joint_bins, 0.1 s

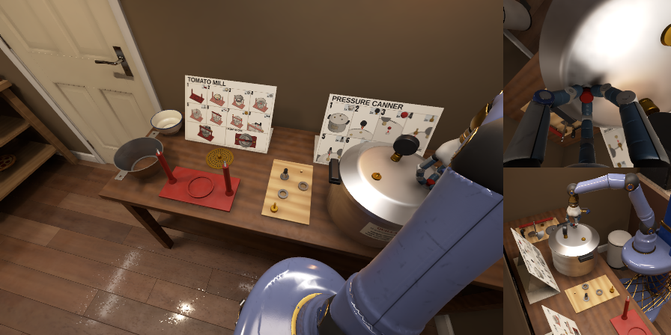R joints 19 20 -17 90 6 70 -58, 453 -247 255, 0 -1 -100, 93 36 0, 16, tips 0 -16 146, 13 7 146, -15 8 146. Torso joints 476. Base. Camera 13 168 734, 62 14 -78, 22 -98 0

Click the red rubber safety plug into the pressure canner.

128 128 128 129 128 128 128 2 128 128 128 128 128 128 128 128 128 128 128 128 128
